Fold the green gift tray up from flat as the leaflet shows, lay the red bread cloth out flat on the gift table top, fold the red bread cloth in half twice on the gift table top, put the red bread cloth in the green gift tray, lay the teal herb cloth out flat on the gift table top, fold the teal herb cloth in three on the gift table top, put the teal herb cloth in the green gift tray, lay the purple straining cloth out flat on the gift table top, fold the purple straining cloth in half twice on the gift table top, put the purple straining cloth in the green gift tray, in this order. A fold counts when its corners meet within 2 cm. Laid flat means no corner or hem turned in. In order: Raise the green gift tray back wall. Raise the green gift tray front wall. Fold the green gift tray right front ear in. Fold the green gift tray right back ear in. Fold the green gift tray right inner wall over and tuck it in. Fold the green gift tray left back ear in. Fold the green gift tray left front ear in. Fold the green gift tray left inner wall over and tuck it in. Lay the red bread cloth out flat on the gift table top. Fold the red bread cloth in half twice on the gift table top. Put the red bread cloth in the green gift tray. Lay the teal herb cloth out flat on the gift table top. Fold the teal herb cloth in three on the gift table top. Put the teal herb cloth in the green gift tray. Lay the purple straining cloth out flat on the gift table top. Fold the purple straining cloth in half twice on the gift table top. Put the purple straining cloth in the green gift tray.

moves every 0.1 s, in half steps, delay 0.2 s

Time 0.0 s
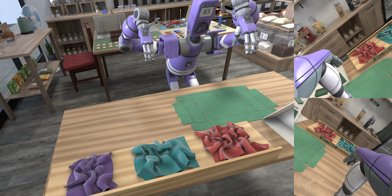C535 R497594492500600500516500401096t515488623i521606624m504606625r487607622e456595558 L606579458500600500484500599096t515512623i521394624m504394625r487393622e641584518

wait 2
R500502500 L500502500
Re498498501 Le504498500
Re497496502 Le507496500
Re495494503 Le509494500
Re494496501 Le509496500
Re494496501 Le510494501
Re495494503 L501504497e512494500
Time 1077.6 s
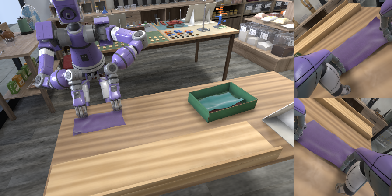C535 R398658456498600509522509403036t515521624i521572625m504572625r487573622e326630503 L441659465498600508478491597036t515479625i521428625m504428625r487427622e483585541

R502452499t500498500i500502500m500502500r500502500 L502452496496500500500t500502500i500498500m500498500r500498500
R500446500496500500500 L502446496495500499500
R499450498496500500500 L501450497
R499468498497500499500 L499468498
hold
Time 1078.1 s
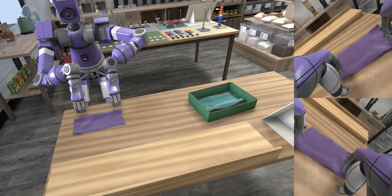C535 R398649455498600507522507403039t515520624i521574625m504574625r487574622e327627501 L441649465498600506478494597039t515480625i521426625m504426625r487426622e485582543

hold
hold
hold
R477486499497512499500 L498488504492500498500
R451470498493524500500e472496495 L496474509486500496500
R438464501491528500500e466494497 L495468512485500497500e510488517
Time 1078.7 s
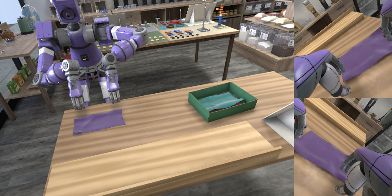C535 R398645455499600506522506403040t515519624i521574625m504574625r487575622e328625500 L441645465498600505478494597040t515481625i521426625m504426625r487425622e485580543

R439466502491528500500e471496498 L493470511485500497500
R439468502493530500500e474496499 L494470510485500497500
R438468501494530501500e471488494 L494470510486500496500
R440464500492530502500e447448472 L494472510489500497500
R443464500492528502500e427404457 L494478510492500498500
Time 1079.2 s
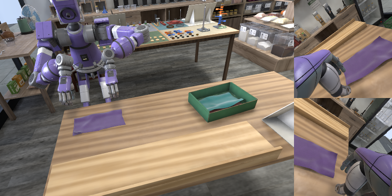C535 R383636455500600498498498400040t515519624i521574625m504574625r487575622e320625499 L440637467501600492478508597040t515481625i521426625m504426625r487425622e488579548

R446474503496532500500e429380456 L495484507495500499500
R453484506500534500500e447384468 L497488506497500499500
R457488509503536501500e464394477 L498488508497500499500
R459488509503534501500e475406484 L496486509497500499500
R459488509502534499500e481416490 L496488509497500499500
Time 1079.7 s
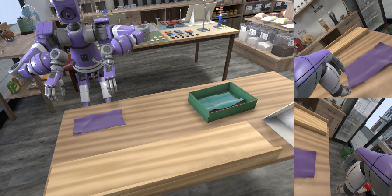C535 R369629456498600493470492405040t515519624i521574625m504575625r487575622e304602491 L439632469503599485478516596040t515481625i521426625m504426625r487425622e489577550

R458486510502536499500e486424496 L495488507497500499500
R459486509503536501500e491432500 L495488507497500499500
R461488508501534502500e492440502 L495490507497500499500
R459488509500534500500e491446505 L496492509497500499500
R462488510500532500500e490454506 L496490509497500499500
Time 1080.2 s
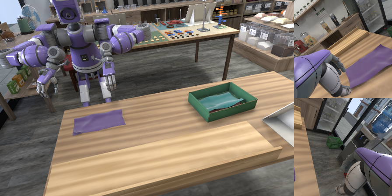C535 R357625459496600495441494420040t515519624i521574625m504575625r487575622e299580489 L438628471504598482478519596040t515481625i521426625m504426625r487425622e489576551

R478490506500522500500e498468504 L499490505497500499500
Re504492500
R500500500
hold
R502500499500496500500 L497500499
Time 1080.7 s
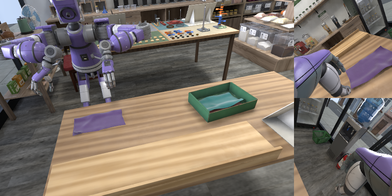C535 R350623460496600495424493435040t515519624i521574625m504575625r487575622e298571490 L437626473505598479478521595040t515481625i521426625m504426625r487425622e490576552

R511502499498484501500e503486501 L495500499500502500500
R517504497498472504500e501474502 L493500500
R519504496495466503500e500470504 L490500499500504500500e501498497
R519504496495466503500e497470506 L490500499500504500500e497500495
R519504496495466503500e494482506 L490502499500504500500
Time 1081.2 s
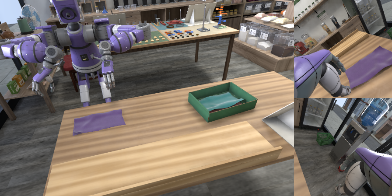C535 R351624460495600494430492429040t515519624i521574625m504575625r487575622e298568490 L436627473504598480479521596040t515481625i521426625m504426625r487425622e489576552

R521502497495466503500e493492504 L490500499500504500500
R520506498497464502500e489502504 L488500500500504500500
R520504495496464500500e487502505 L487500498500504500500
R519508496495466503500e489502504 L490504499500504500500
R519506496495466503500 L490502499500504500500
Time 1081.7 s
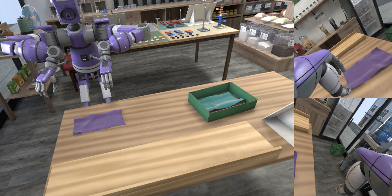C535 R357625459495599487459486410040t515519624i521574625m504575625r487575622e297564491 L433626472504598479483521596040t515481625i521426625m504426625r487425622e489576550

R515502498496468500500 L490500499500504500500
R511500499497468499500 L490500499500504500500
R507502500499470498500 L490502499500504500500
R507502500499470498500 L490502499
R509504500497470499500 L490502499500504500500
